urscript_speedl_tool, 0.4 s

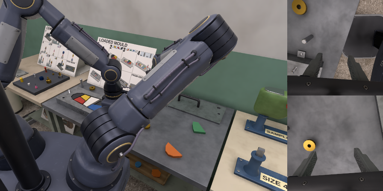R 79 509 706, -1 100 0, 75 1 66, 80. L -108 502 604, 0 100 0, -36 0 -93, 54. Base. Camera 1391, 1 53 85, 100 -1 0

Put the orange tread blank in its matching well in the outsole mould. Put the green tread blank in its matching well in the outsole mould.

speedl(in_tool([-0.217, 0.131, 0.027, -0.01, -0.01, -0.91]), a=5) # right
rq_move(70) # right
speedl(in_tool([0.254, -0.011, 0.028, 0.01, 0.00, 0.76]), a=5) # left
rq_move(130) # left
set_base([0.000, 0.000, 0.000])
